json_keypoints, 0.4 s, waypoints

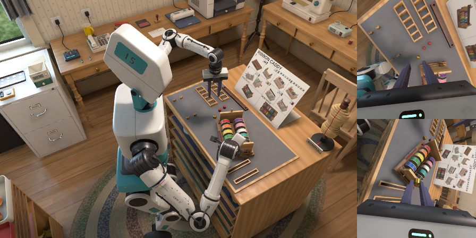R 479 -86 165, 37 56 -74, 64 43 64, 21. L 430 259 195, 0 0 -100, 100 -3 0, 40. Base. Camera 174 -797 1212, 3 66 -75, 99 -11 -6
{"right": {"points": [434.6, -153.8, 254.2, 465.9, -94.9, 152.4, 492.0, -77.5, 178.6]}, "left": {"points": [429.8, 258.5, 315.1, 460.1, 257.6, 195.1, 399.7, 259.4, 195.0]}, "base": [0.0, 0.0, 0.000]}

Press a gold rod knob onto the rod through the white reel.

{"right": {"points": [482.2, -205.5, 258.4, 504.0, -146.3, 155.9, 523.0, -145.7, 162.2]}, "left": {"points": [443.4, 254.6, 303.0, 453.6, 254.0, 183.0, 433.3, 254.7, 183.0]}, "base": [0.1, -0.2, 0.000]}
